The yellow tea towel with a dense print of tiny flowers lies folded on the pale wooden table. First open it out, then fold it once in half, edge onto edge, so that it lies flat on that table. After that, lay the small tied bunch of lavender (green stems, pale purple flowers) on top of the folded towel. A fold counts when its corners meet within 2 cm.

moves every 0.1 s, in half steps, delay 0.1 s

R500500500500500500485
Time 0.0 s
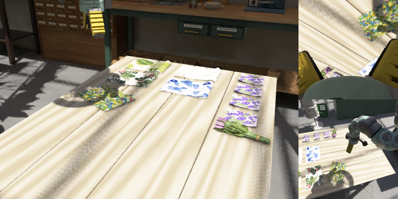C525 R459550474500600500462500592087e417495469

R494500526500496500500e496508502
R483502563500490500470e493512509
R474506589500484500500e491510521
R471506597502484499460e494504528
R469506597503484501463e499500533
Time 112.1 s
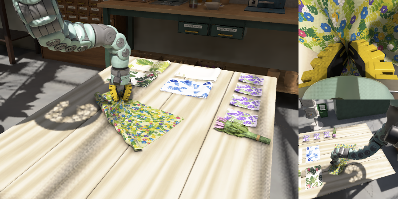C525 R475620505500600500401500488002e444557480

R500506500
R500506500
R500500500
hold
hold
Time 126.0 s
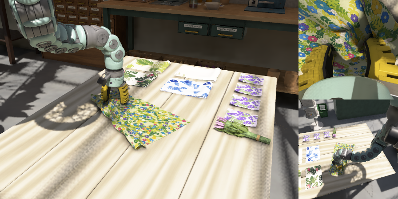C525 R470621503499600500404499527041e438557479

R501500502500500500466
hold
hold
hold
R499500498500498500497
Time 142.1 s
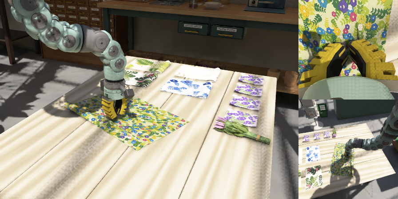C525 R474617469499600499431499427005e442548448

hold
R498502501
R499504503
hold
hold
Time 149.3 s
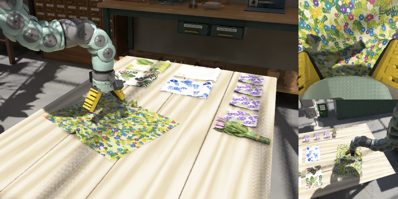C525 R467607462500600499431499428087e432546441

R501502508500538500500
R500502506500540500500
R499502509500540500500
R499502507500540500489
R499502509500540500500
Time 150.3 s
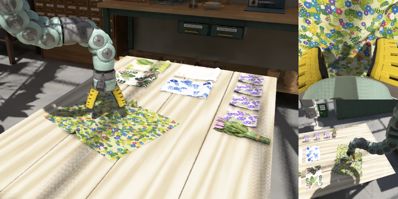C525 R467608466500600500400500491068e429545450

R501502508500540500500
R501502508500540500496e495492524
R500502506500540500500
R499502507500540500495
R498504505500538500500
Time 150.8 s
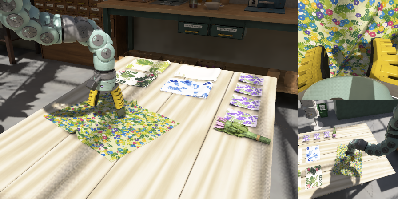C525 R467608468500600500403500526061e429544455

R499504507500538500495
R498502505500540500500
R500502506500540500495
R500504506500538500500
R501506508500536500500
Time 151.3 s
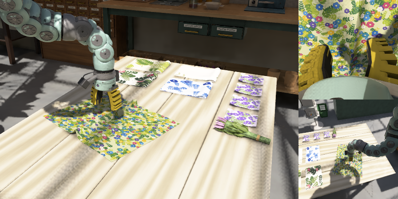C525 R467610469500600500420500560051e428543459

R499520518500524500500
R498532522
R499526518
hold
R500500500
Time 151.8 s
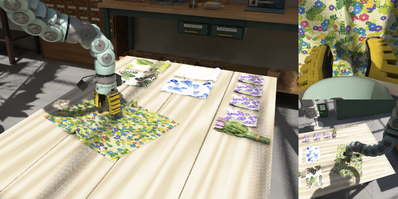C525 R467615473500600499427501569051e431544461

hold
hold
R500504500
R500508500
R500512500
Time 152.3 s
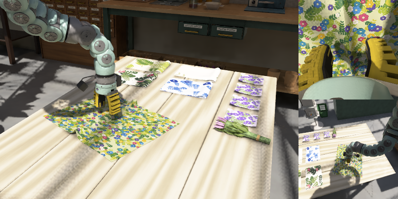C525 R466615473500600499427501568051e431544461

R501512502502500499500
R501510502
R501510502
R500512500
R498512501
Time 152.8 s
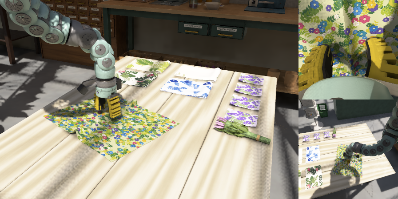C525 R467618473501600500427500568051e432545460

R497510499
R500510500
R500512500
R500512500
R498512501
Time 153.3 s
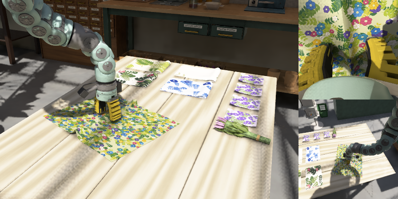C525 R467621473500600500427500568051e434546460

R500510500
R500500500
R500500500500500500497
hold
R500500500
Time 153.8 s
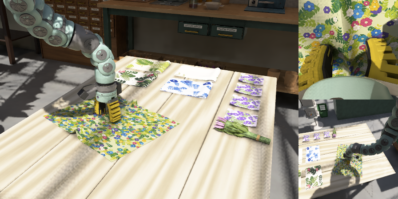C525 R467622473501600499427501569051e434546460

hold
hold
hold
R500504500
R500506500
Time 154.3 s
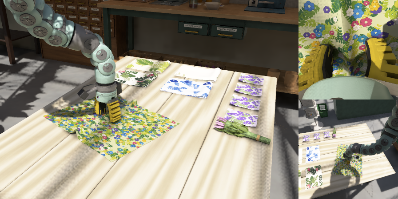C525 R467622473501600499427501569051e434546460

R498506501
R498506501502500499506
hold
hold
hold
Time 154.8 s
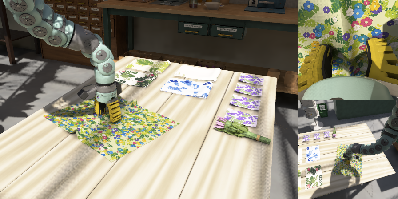C525 R467622473501600500427501569058e434546460

R499504498501500502505
R499506498
R499506498500500500506
R499508498
R500506500500498500507
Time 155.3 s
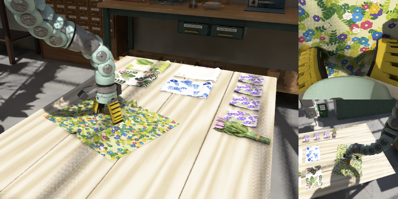C525 R467623473501600500427501569072e434547460

R500508500
R498506501501500502508
R498506501
R501506502
R503506501
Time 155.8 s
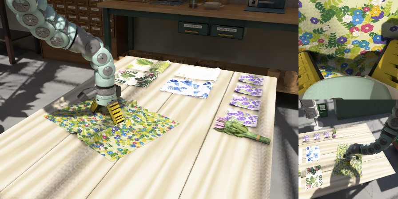C525 R466625473500600500427501568087e435547459

hold
R502504499
hold
hold
R500494500
R501486497
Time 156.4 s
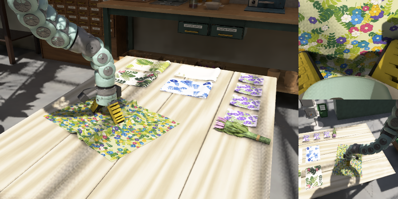C525 R466625473501600499427501569086e435547459

R502470499
R502456499
R500434500
R498424496498500501500
R501446497
